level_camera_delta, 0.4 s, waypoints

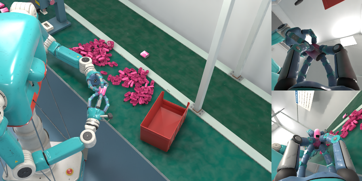R -126 1218 962, 20 -21 96, -24 94 25, 16, tips 0 -13 119, 17 0 122, 0 17 122, -17 0 122. L -124 1214 1000, 44 -16 -88, 87 30 38, 22, tips 0 17 121, 18 0 121, 0 -18 122, -17 0 122. Camera 1376, 3 77 63, 100 -3 0

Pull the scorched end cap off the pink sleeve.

R498506490498499500485t500522485i466500473m500465470r535500470 L509497512500496500485t500476484i466500473m500534473r535500472
